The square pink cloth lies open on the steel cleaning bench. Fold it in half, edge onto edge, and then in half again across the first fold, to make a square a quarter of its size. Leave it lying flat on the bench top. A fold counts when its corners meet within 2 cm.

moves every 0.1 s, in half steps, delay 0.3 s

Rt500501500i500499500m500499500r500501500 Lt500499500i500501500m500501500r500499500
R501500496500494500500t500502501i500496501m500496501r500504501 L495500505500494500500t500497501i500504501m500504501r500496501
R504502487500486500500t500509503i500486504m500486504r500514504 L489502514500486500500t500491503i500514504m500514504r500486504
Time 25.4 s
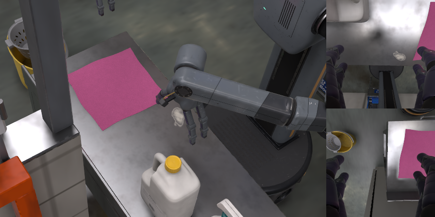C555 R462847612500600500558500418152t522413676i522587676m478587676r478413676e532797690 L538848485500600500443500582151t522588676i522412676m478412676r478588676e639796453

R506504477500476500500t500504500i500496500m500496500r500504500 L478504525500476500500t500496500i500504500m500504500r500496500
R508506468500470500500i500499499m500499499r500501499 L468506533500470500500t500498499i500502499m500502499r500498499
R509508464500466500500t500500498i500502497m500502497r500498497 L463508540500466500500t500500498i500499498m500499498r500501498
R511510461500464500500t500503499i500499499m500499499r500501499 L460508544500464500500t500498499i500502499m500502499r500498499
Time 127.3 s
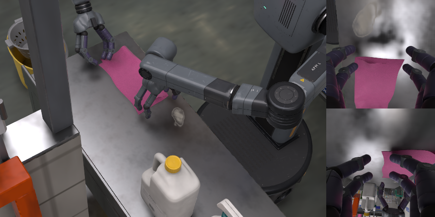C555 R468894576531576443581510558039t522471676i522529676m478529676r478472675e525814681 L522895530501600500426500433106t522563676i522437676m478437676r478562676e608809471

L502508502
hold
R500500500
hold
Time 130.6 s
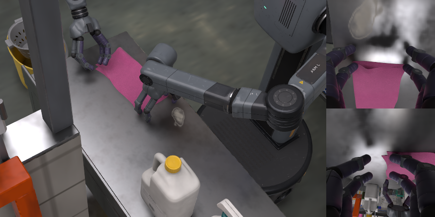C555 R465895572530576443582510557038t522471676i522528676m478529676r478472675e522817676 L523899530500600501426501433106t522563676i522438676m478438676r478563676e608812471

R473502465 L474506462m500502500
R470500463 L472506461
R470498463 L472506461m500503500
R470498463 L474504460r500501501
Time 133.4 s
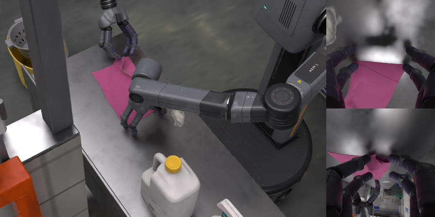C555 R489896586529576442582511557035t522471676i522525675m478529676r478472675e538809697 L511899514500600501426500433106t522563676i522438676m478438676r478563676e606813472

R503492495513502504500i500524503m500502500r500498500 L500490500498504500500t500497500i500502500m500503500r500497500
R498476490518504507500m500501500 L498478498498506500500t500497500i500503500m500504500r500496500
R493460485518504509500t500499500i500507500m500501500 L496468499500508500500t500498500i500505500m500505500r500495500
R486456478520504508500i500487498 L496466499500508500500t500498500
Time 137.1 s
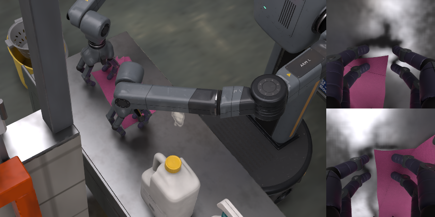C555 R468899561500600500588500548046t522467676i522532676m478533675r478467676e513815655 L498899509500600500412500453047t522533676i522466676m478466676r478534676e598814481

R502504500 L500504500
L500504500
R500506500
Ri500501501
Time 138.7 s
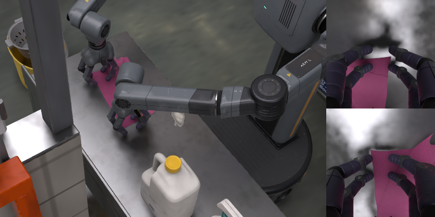C555 R469900561501600500588499548029t522476676i522525675m478524676r478476676e513815654 L498899509500600500412500453030t522524676i522475676m478475676r478526676e598814481

Rt500505500i500496500m500494500r500505500 Lt500495500i500505500m500504500r500495500
Rt500505500i500496501m500494500r500505500 Lt500495500i500505500m500504500r500495500
R500508500t500505500i500496501m500494500r500505500 Lt500495500i500505500m500504500
Rt500505500i500496501m500494500r500506500 Lt500495500i500505500m500504500r500495500
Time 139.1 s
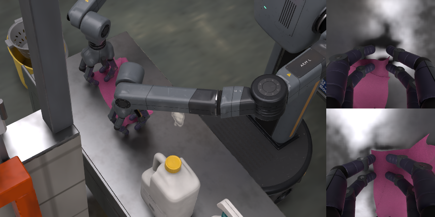C555 R469900561501600500588499548018t522483676i522519675m478518676r478482676e513815654 L498899509500600500412500453018t522519676i522481676m478479676r478521676e598814481

Rt500505500i500495500m500493499r500506499 Lt500495500i500505500m500504500r500495500
Rt500505500i500495500m500493499r500507499 L500508500t500495500i500505500m500504500r500495500
Rt500506500i500498500m500492499r500507499 Lt500495500i500505500m500504500r500495500
Rt500503498i500498499m500496498r500504498 Lt500495500i500505500m500504500r500495500
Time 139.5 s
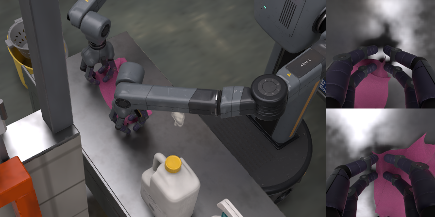C555 R469899560500600500588500548009t522488676i522516676m478513677r478485677e513815654 L498899509500600500412500453006t522512676i522487676m478484676r478515676e598814481

R498510502t500512494i500483493m500482492r500518492 L500506500t500495500i500505500m500504500r500495500
Rt501520489i500470485m500469483r500531484 Lt500495500i500505500m500504500r500495500
Rt501524487i500464480m500462478r500537479 Lt500494499i500506499m500504500r500495500
Rm500469481r500530482 Lt500495499i500507499m500505500r500494500
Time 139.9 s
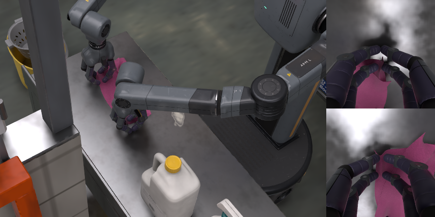C555 R469900560500600500588500548001t522492675i522513675m478511676r478487676e513815654 L498899509500600500412500453000t522507676i522491676m478488676r478510676e598814481

Ri500466481 Lm500506500r500493499
R498508500 L502508500t500497499i500505499m500502499r500497499
Lt500487494i500517492m500516493r500483492
R500510500 Lt500477488i500530483m500529484r500470483
L500508498t500471483i500539475m500538477r500462475
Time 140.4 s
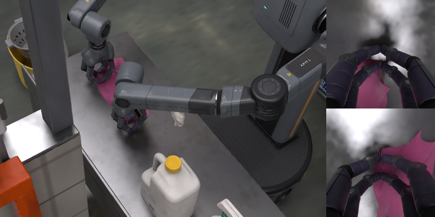C555 R469900561500600500588500548000t521493675i522512675m478505674r478493674e513815654 L498899509500600500412500452000t522507678i522491678m478489677r478508678e598814481

Li500538476r500462476
Lm500537478
L498506498
hold
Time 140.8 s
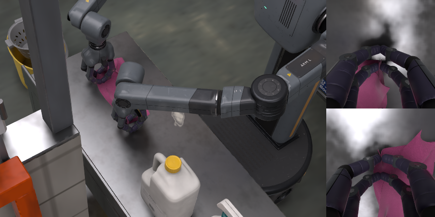C555 R469900560500600500588500548000t521493675i522512675m478506674r478493674e513815654 L498899509500600500412500453000t522505677i522492677m478489676r478506676e598814481

Lr500464477
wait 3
R505490503 L507490503
R512470508 L514470508500498500500
R519444513498500500500 L523442514
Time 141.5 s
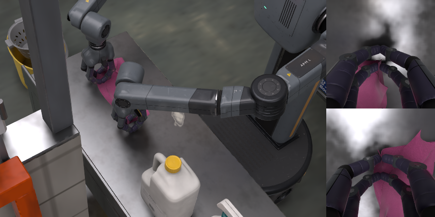C555 R469900560500600500588500548000t521493675i522512675m478506674r478493674e513815654 L498899509500600500412500453000t522505677i522492677m478489676r478506676e598814481

R527424515 L530424521
R532416518 L537418521
R534422520 L539422525
R535426522 L540426527
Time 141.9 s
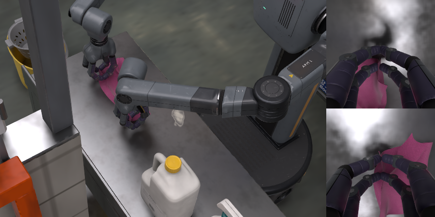C555 R472891562500600500588500548000t521493675i522512675m478506674r478493674e515812660 L501891511500600500412500452000t522505677i522492677m478489676r478506676e602809476

R537428525 L542428529
R538428527 L545426530
R540426529 L547426532
R540426527 L545426530
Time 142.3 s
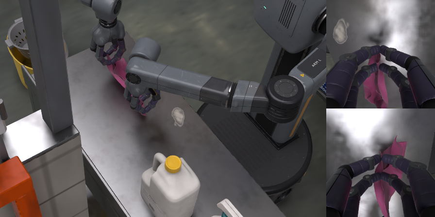C555 R479874567499600499588501548000t521493675i522512675m478506674r478493674e517807668 L510874517499600500412499452000t522505677i522492677m478489676r478506676e607801471

R537426525 L540428529
R533426524 L538426529
R533426522 L538424527
R533426522e509478513 L537424525
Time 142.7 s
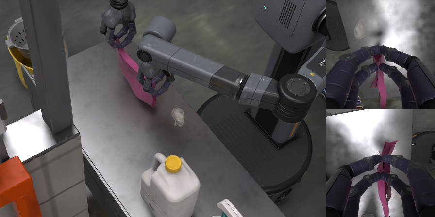C555 R488858573499600499588501548000t521493675i522512675m478506674r478493674e521803675 L520858523499600500412499452000t522505677i522492677m478489676r478506676e611795468

R530428519 L533428524
R523438516 L529438521
R517450513 L521452516
R512464508 L514464511
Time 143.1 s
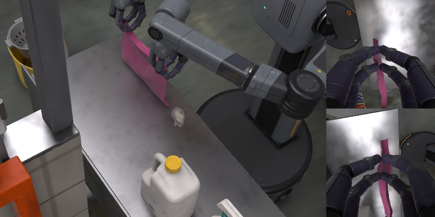C555 R495842578499600499588501548000t521493675i522512675m478506674r478493674e523799678 L528841529499600500412499452000t522505677i522492677m478489676r478506676e614788467

R509476504 L509476506
R504488501 L507488503
hold
hold
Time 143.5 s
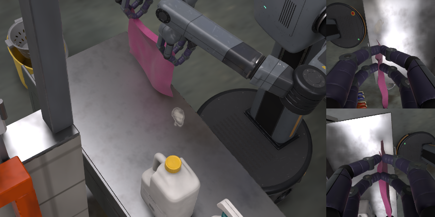C555 R499832581500600499588500548000t521493675i522512675m478506674r478493674e523798679 L533831532500600500412500452000t522505677i522492677m478489676r478506676e615784467

hold
hold
L500500500
hold
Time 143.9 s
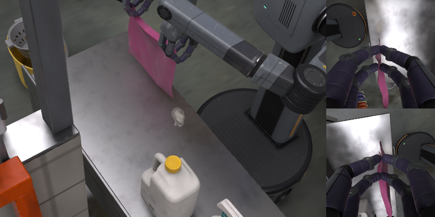C555 R499831581500600500588500548000t521493675i522512675m478506674r478493674e523798679 L533830532500600500412500452000t522505677i522492677m478489676r478506676e615784467

hold
hold
hold
hold
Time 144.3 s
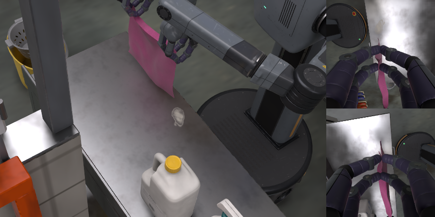C555 R499831581500600500588500548000t521493675i522512675m478506674r478493674e523798679 L533830532500600500412500452000t522505677i522492677m478489676r478506676e615784467

hold
hold
hold
hold
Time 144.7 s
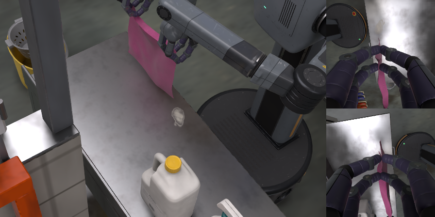C555 R499831581500600500588500548000t521493675i522512675m478506674r478493674e523798679 L533830532500600500412500452000t522505677i522492677m478489676r478506676e615784467

hold
hold
hold
hold
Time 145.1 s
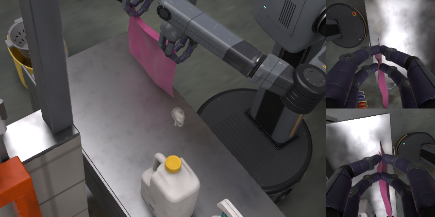C555 R499831581500600500588500548000t521493675i522512675m478506674r478493674e523798679 L533830532500600500412500452000t522505677i522492677m478489676r478506676e615784467

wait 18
R492512491 L489514494
R480528483 L477532484500502500500
R466548474 L464550474
R455560466 L455562466
R450566463 L452566462
R450568463500500502500 L450568461
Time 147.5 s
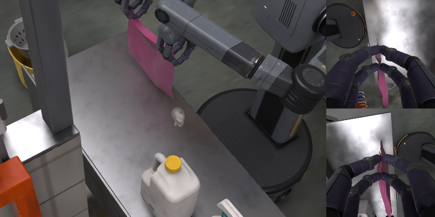C555 R496835578500600500588500548000t521493675i522512675m478506674r478493674e521799676 L530835530500600500412500453000t522505677i522492677m478489676r478506676e613787468

R450568463e483508463 L448566463e491516506
R448566461 L448566463e478526514
R446566462 L448564461e480530514
R448568461 L448568463
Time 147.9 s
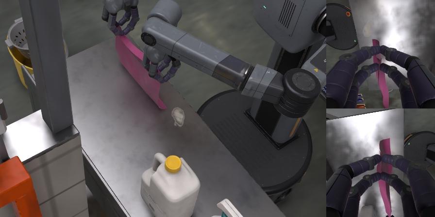C555 R485850570501600501588499548000t521493675i522512675m478506674r478493674e517802668 L519850522501600500412501453000t522505677i522492677m478489676r478506676e609792470

R446566462 L446564462
R448566461 L448566461
R446564462 L446564462
R446564462 L446566462
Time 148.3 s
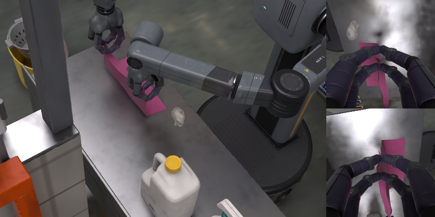C555 R473864562501600501588499548000t522493675i522512675m478506674r478493674e513806658 L507864514501600500412501453000t522505677i522492677m478489676r478506676e604799474

R445564460 L446564462
R445564460 L446562462
R448560463 L448560463
R455556466 L453556466
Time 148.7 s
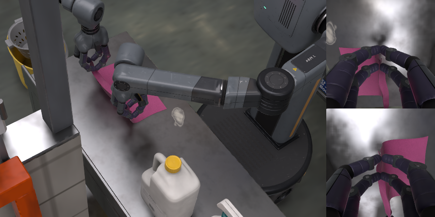C555 R461879554501600501588499548000t522493675i522512675m478506674r478493674e511811644 L495879505501600500412501453000t522505677i522492677m478489676r478506676e596806482

R462548473 L463548475
R471540479 L470540481
R481530485 L477530486
R488520490 L486520490
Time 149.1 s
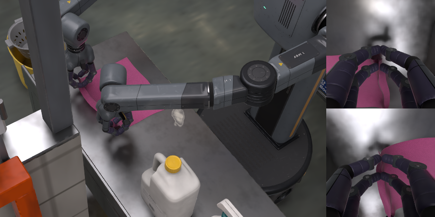C555 R451892546501600501588499548000t522493675i522512675m478506674r478493674e511815630 L484892498501600501412501453000t522505677i522492677m478489676r478506676e588813496

R493508495 L493508495
R498502498
hold
hold
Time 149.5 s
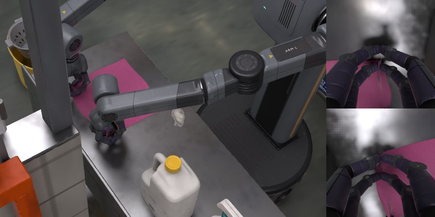C555 R447898543500600500588499548000t522493675i522512675m478506674r478493674e511817625 L480898495501600500412501453000t522505677i522492677m478489676r478506676e584816505

hold
R500500500
hold
hold
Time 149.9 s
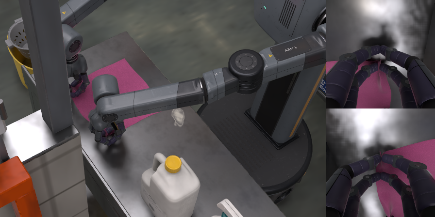C555 R446898543500600500588500548000t522493675i522512675m478506674r478493674e511817625 L480898495500600500412500453000t522505677i522492677m478489676r478506676e584816505

hold
hold
L500500500
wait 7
R500504500 L500504500
R500508500 L500508500
R500508500 L500508500
R500508500 L500504500
hold
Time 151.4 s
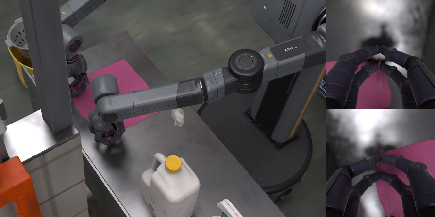C555 R446899543500600500588500548000t522493675i522512675m478506674r478493674e511818625 L480899495500600500412500453000t522505677i522492677m478489676r478506676e584816506

hold
hold
hold
hold
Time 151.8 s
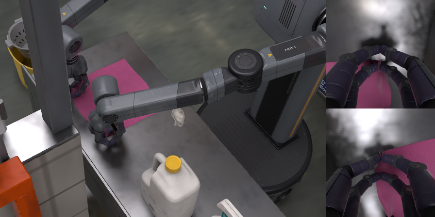C555 R446899543500600500588500548000t521493675i522512675m478506674r478493674e511818625 L480899495500600500412500453000t522505677i522492677m478489676r478506676e584816506

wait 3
Rt501521489i500468483m500470483r500528484 Lt500475486i500535479m500535480r500467480
R498506500t501511494i500479491m500483491r500517492 L498502498t500487492i500521488m500522489r500481489
R496506499t501496500i500498499m500503499r500498500 L495502497t500501497i500503496m500506496r500498497
R496506499t501490501i500505501m500511501r500490502 L495502497t500512499i500491499m500494499r500511500
R496504499t500489501i500507501m500511501 L495502497t500506500i500495500m500498500r500506500
R495500497t500488501i500511501m500511501r500489501 L496500499t500511501i500488501m500490501r500514501
R497502496i500511501m500509501r500490501 L496500499i500493501r500509501
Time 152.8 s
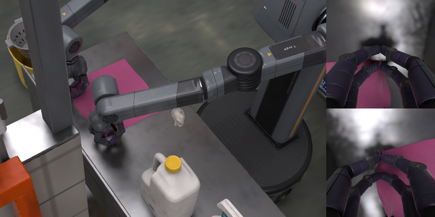C555 R446899542500600500588500548002t522490675i522511675m478508675r478492674e511818624 L479899494500600500412500453000t522508675i522492675m478489676r478508675e583817509

R497502496t500495500i500508500m500509500r500489500 L496502499t500510500i500490500m500486500r500510500
R495500497t500495500i500507500m500511501r500492500 L493498505502500502500t500505500i500495500m500490500r500504500
Ri500507500m500512501r500494500 L498500498500500500500t500508500i500490500m500487500r500507500
R497500496t500497500m500510501r500497500 L501502494t500505500i500494500m500494500
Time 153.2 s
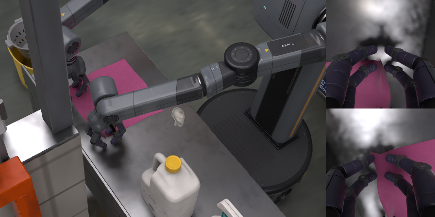C555 R445900542500600500588500548026t522477676i522522676m478519675r478479676e512818623 L478899494500600500412500453018t522519676i522482676m478481676r478520676e581817516

Ri500501500 Lt500503500m500499500
R500502500
Lm500502501
Rm500501501 Lm500502501
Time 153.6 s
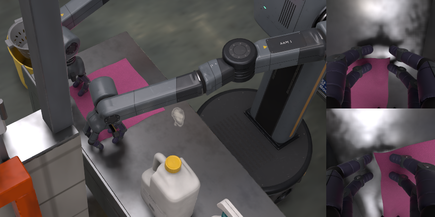C555 R444900541500600500588500548038t522473676i522529676m478530676r478472676e512818621 L478899494500600500412500453035t522528676i522473676m478470675r478527676e581817517

Rm500500501 Le507512495
R502492502t500497500i500503500m500503501r500497500 L500494500t500503500i500497500m500499500r500503500e511504471
R505474503500498500500 L502476500500498500500m500498500e515478440
R509452504t500495500i500505500m500504500r500495500 L509454504500496500500t500505500i500495500m500495500r500504500e518456423
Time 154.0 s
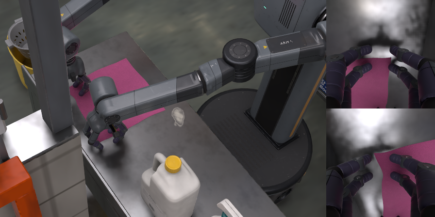C555 R444899541500600500588500548037t522472676i522528676m478531676r478472676e512818622 L478899494500600500412500453036t522528676i522472676m478472676r478528676e581818516

R518436509500498500500m500501499 L515434513t500503500i500497500r500503500
R525426515500498500500t500495500i500504500m500502499r500495500 L517424523500498500500t500504500i500495500m500495500r500505500
R532430520500496500500i500503500 L521430533i500497500
R539436523t500496500i500505500m500504500r500495500 L520436541502498500500t500504500i500495500m500495500r500505500
